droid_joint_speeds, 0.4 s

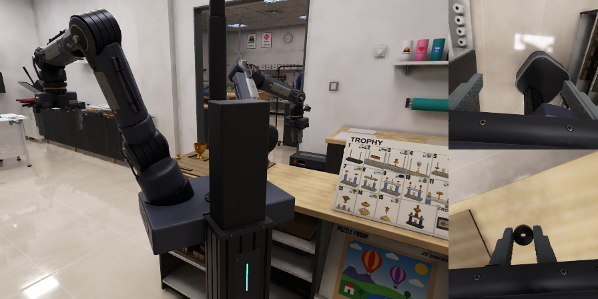R joints -6 47 -95 97 52 60 -22, 305 -584 1034, 6 -16 -99, -96 -28 -1, 27. L joints 10 -11 -17 100 -21 81 4, 278 440 1184, 0 0 -100, 50 -86 0, 110. Torso joints 590. Base. Camera -768 320 1361, 88 -40 -27, -42 -91 0

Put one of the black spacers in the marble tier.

[0.39, -0.33, -0.08, -0.12, -0.16, 0.14, -0.34, 1.00, 0.00, 0.00, 0.00, 0.00, 0.00, 0.00, 0.00, 0.00, 0.000, 0.000, 0.000, 0.000]
